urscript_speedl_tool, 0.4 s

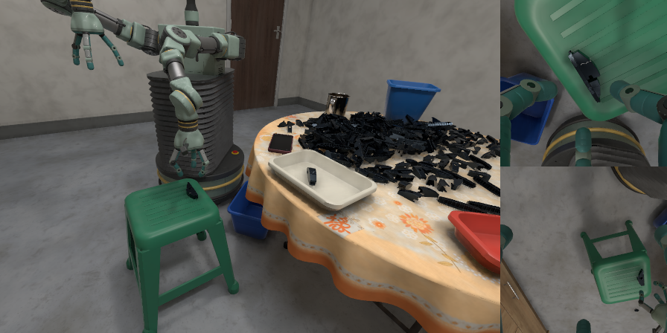R -538 101 887, 0 100 0, 98 0 -21, 142, tips 0 -82 147, 71 41 147, -71 41 147. L -180 403 686, 0 100 0, -83 0 -55, 60, tips 0 38 147, 32 -19 146, -33 -19 146. Camera 900, 3 48 88, 100 -5 0

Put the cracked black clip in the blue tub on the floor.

speedl(in_tool([0.000, -0.001, 0.036, 0.00, 0.00, 0.00]), a=5) # right
rq_move(0) # right
set_thumb([0.000, 0.000, 0.000]) # right
set_index([0.000, 0.000, 0.000]) # right
set_middle([0.000, 0.000, 0.000]) # right
speedl(in_tool([0.001, 0.000, 0.037, 0.00, 0.00, 0.00]), a=5) # left
rq_move(148) # left
set_thumb([0.000, 0.000, 0.000]) # left
set_index([0.000, 0.000, 0.000]) # left
set_middle([0.000, 0.000, 0.000]) # left
